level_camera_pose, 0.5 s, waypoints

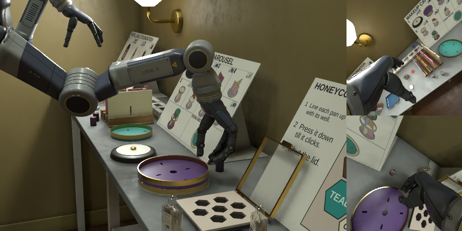R 83 359 1013, -37 93 -7, 91 38 17, 16, tips 15 31 125, 21 62 125, 4 62 126, -12 63 122, -28 65 109. L -322 158 1611, 0 100 0, -98 0 -22, 96, tips 15 12 123, 21 -106 124, 4 -106 125, -13 -107 122, -28 -104 102. Base. Camera 431, 0 25 97, 100 0 0
R521590503463593493591538517016t500500500i500500500m500500500r500500500l500500500 L419540653500600500402500478096t500500500i500500500m500500500r500500500l500500500 B500500500

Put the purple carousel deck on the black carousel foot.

R522598503463593493591538517016
